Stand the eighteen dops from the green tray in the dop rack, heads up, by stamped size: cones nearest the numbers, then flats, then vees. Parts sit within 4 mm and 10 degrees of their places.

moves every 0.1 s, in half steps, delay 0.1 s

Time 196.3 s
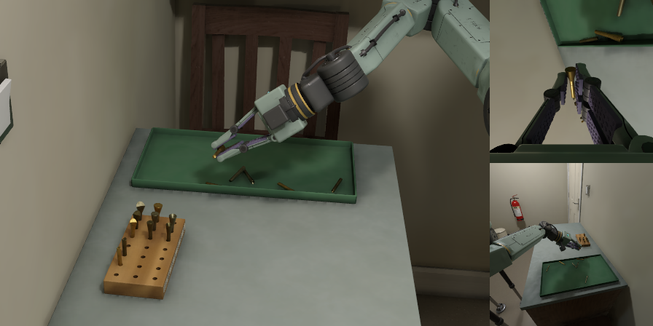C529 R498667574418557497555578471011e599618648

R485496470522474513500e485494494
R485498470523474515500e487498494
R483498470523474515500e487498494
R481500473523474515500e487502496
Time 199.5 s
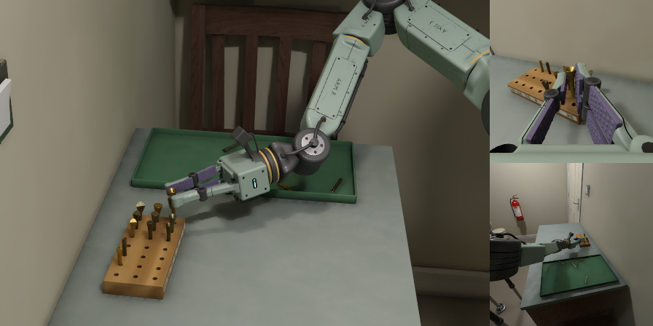C529 R481675544411515458459511590011e575619636

R498508500
hold
hold
hold
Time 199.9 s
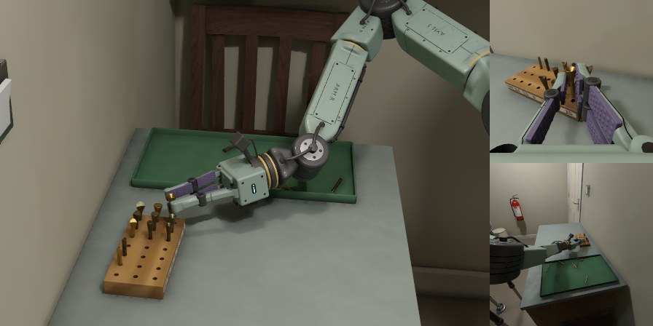C529 R480677544411515458459511590011e574620636

R504504499
R506506499
hold
hold
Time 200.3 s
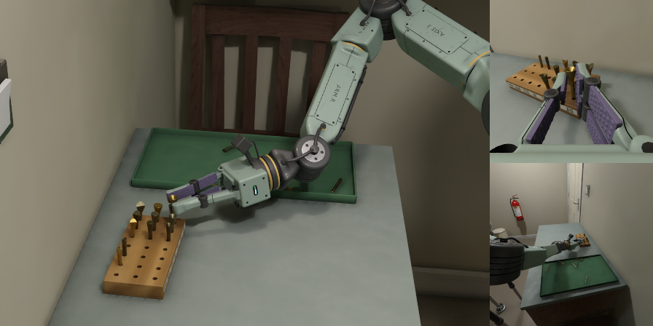C529 R481678544411515458459511590011e574620636

hold
R500500500504500501500
R500500500505500503500
hold
hold
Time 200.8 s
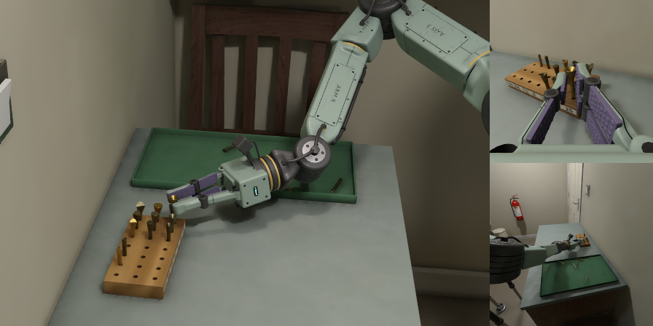C529 R481678544410515458459509591011e574620636

R500498500502500500500
hold
hold
R500500500498500498500
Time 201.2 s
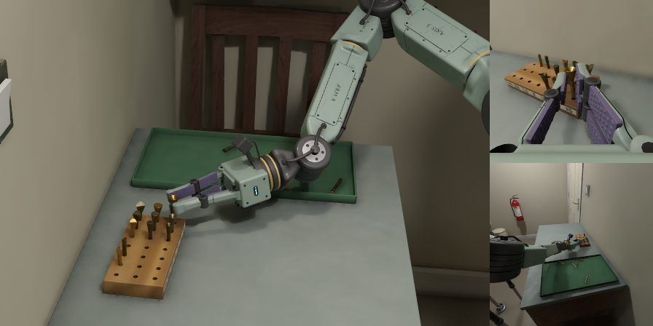C529 R481678544410515458459508591011e574619636

R498500500496500499500
hold
hold
hold
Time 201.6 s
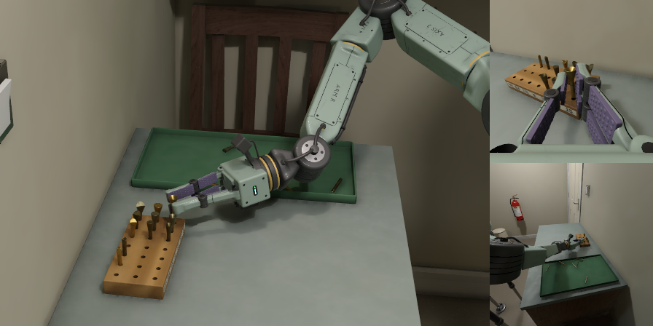C529 R481677544411515458459510591011e574620636

R502506500
R502512500
R500510500
hold
hold
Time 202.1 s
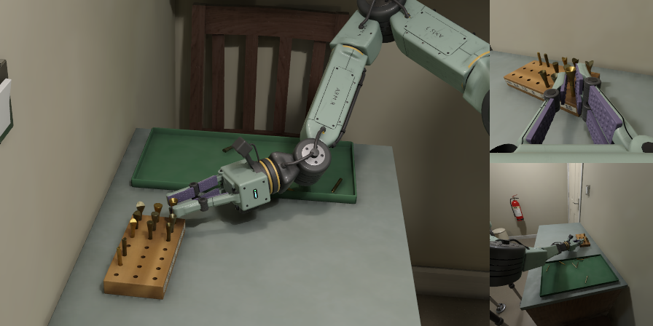C529 R481679544411515458459510591011e574622636

R500500500
hold
R500502500
hold
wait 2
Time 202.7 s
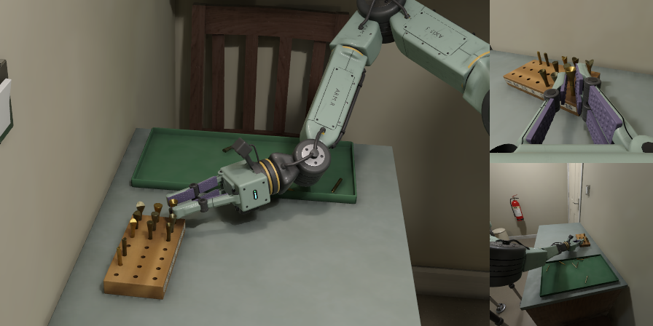C529 R481680544411515458459510591011e574622636

R500500500500500500514
R500500500500500500509
hold
hold
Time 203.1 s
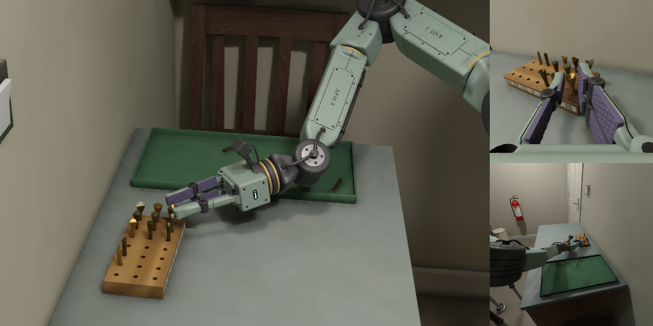C529 R481680544411515458459510591020e574622636

hold
hold
R507500503
R518496509
R524484512
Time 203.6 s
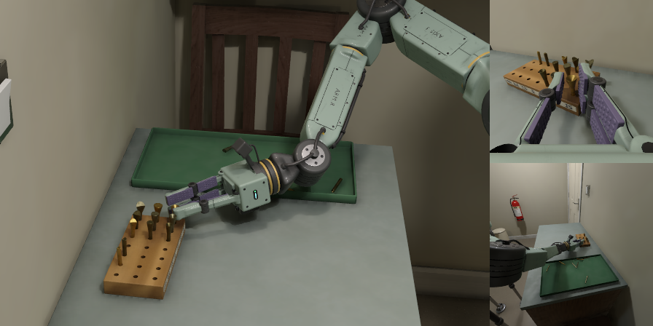C529 R482680545411515458459510591020e575621637

R522466513
R515466508
R507480503
R500496500
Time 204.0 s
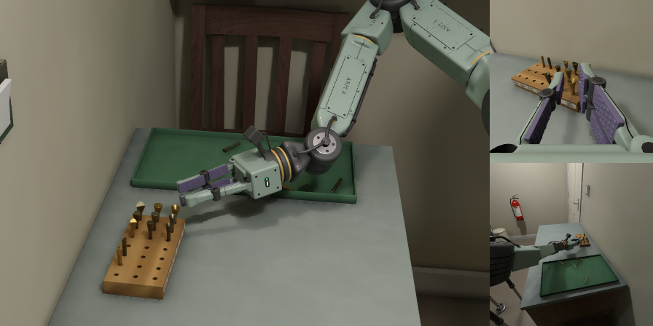C529 R486674547411515458459510591020e580616639

hold
hold
R500486500506504497496e501474492
R498474500509506492500e502456486
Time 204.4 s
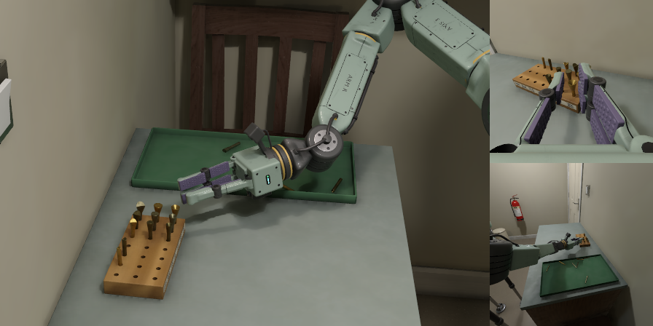C529 R486673547410515458459510591020e580614638

R500474498504510485500e506460487
R500480502495514483500e507476495
R499488504485514480500e510506509
R499490504474514480500e510520514
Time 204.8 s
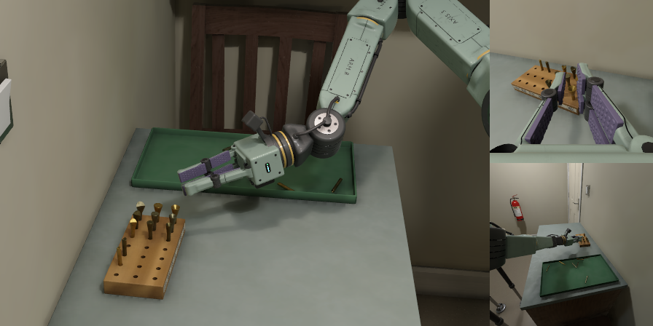C529 R486668547410525466468514594016e581609637

R501494506470516481500e508514509
R503494506473516482500e503502504
R501494506473518482500e502500502
R499496508473518482500
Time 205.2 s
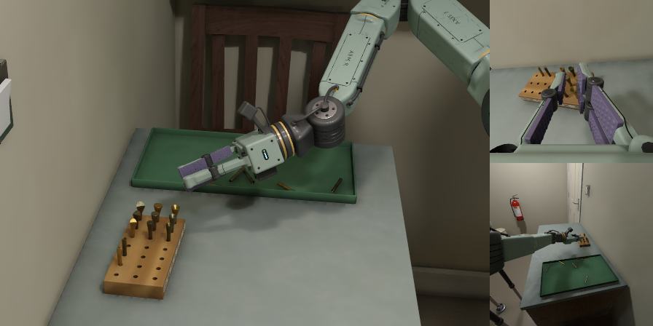C529 R486667548410532470483537591016e582611639

R502498510475518484500
R502498512475520484500
R502500512473520484500
R500500514473520484500
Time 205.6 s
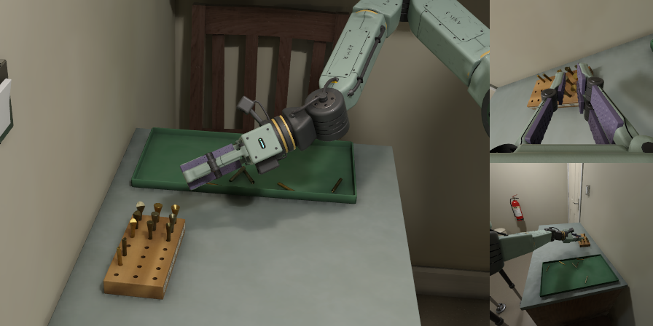C529 R487666550410538476501555583016e583612639

R501500516475522484500
R502498514475522486500
R502498514473522486500
R503500518473522486500
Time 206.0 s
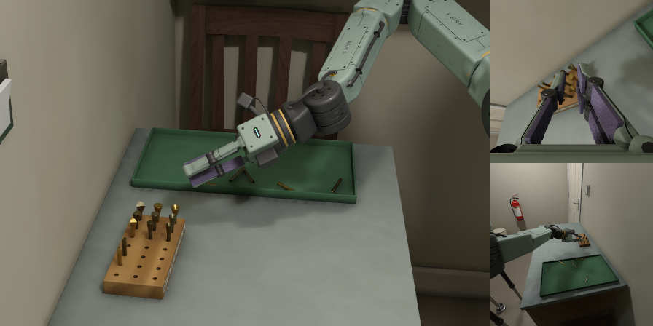C529 R487666553412544482521569569016e584614640

R503502520475522486500
R503502520475524486500
R502502522474526488500
R502502522474526488500
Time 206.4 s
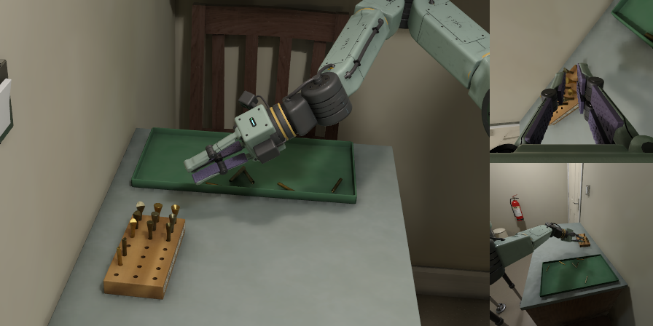C529 R488666558414550489539578549016e585617642

R504502522476524488500
R503500520476524490500
R504500522476526490500e503510504
R504500522476526490500e503508504
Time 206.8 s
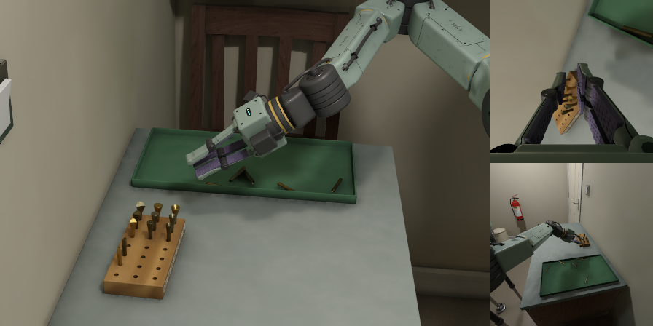C529 R489667562417555494552581526016e585621643

R504500524476526490500
R502500524476526490500
R502502524476528490500
R504502524476528490500
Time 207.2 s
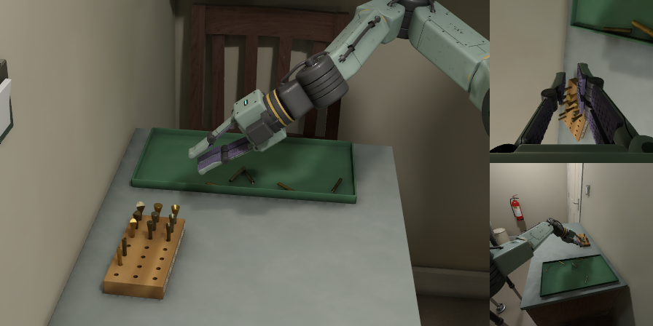C529 R489667567421561500561579499016e586624644

R504502524476526492500
R504502526476528492500
R504502526478528491500
R504502526478528491500e505508503
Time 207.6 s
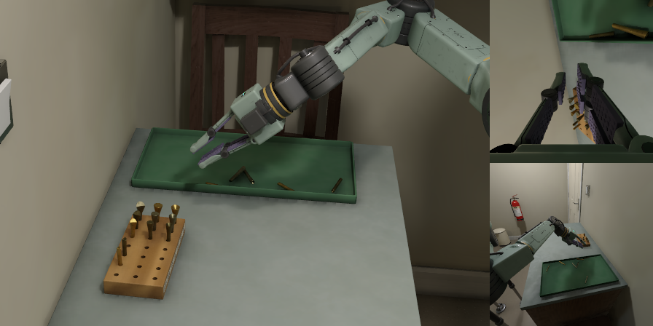C529 R490667573426567504563572472016e587628645

R504500526478528491500e505506503
R504500526478528491500e505510505
R506500525478528491500e503512504
R506502523478530491500e500512502
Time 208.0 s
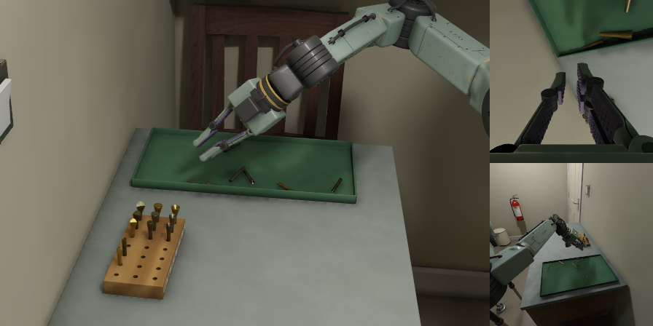C529 R491667578431572507559562448016e588630646

R504502524479530493500e502510502
R506500523479530493500
R506496525479530493500
R505498528478530491500
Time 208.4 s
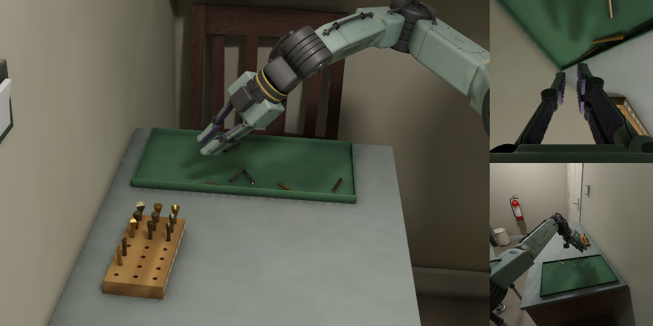C529 R493667583437577510548549427016e589632646

R505500528480530491500
R506500525480530491500
R506500523481530493500
R504500524481532493500e500502500
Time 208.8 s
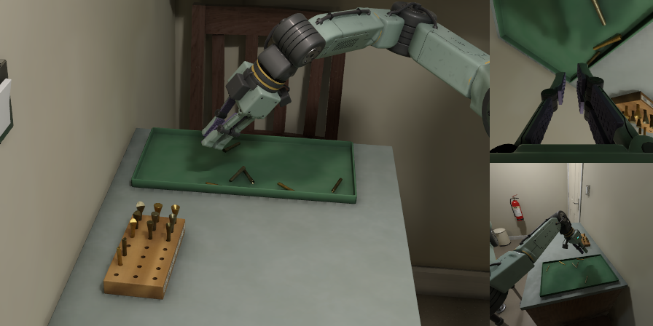C529 R494667589444582511532534412016e589635647

R504502522483532493500e498496498
R504500522483532493500
R504500522483532493500
R504500524483532493500e502486500
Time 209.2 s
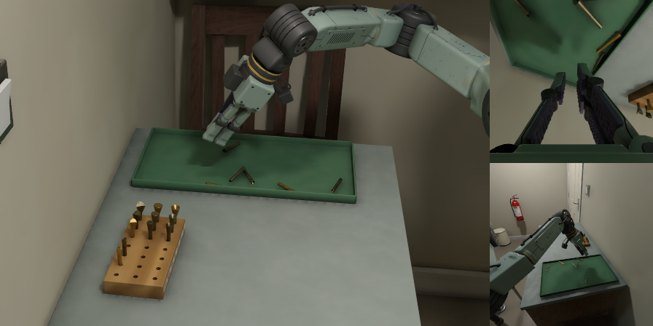C529 R495667594451587512511519403016e589635647

R504502522483530493500e502484500
R504500522485532492500
R501502520485532492500
R502502522485532492500
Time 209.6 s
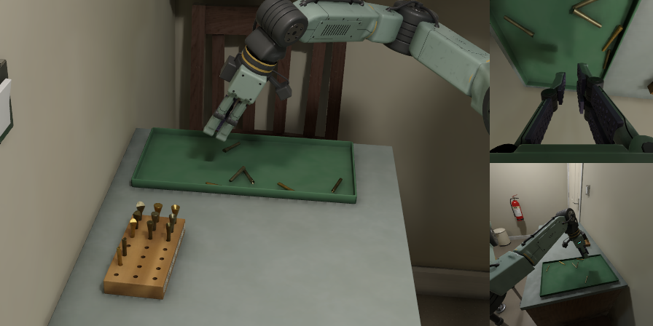C529 R496667599459591511488507401016e589634647

R504500522485534492500
R505502519487534492500
R504502522487534492500e498496498
R505500519487532492500
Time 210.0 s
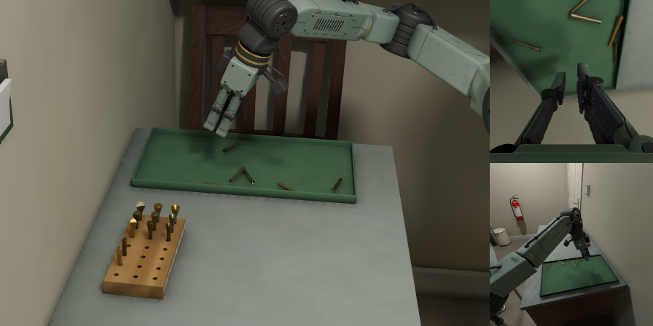C529 R496668603467594510464497407016e588634646

R505498519489534492500
R503498518489532494500
R500500510493520495500
hold
